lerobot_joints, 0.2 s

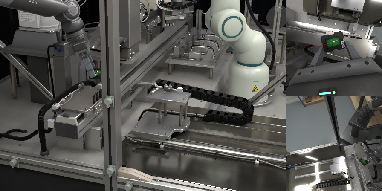R joints 27 25 -44 93 5 53 41, 305 -562 250, -11 -32 -94, -94 34 0, 69. Camera -1184 -43 793, 83 -40 -38, -43 -90 0
{"j1.pos": 27.2, "j2.pos": 25.5, "j3.pos": -44.3, "j4.pos": 93.0, "j5.pos": 5.1, "j6.pos": 53.4, "j7.pos": 41.0, "grip.pos": 63}

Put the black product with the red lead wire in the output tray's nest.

{"j1.pos": 36.4, "j2.pos": 23.3, "j3.pos": -38.4, "j4.pos": 92.3, "j5.pos": 8.1, "j6.pos": 50.4, "j7.pos": 20.7, "grip.pos": 54}
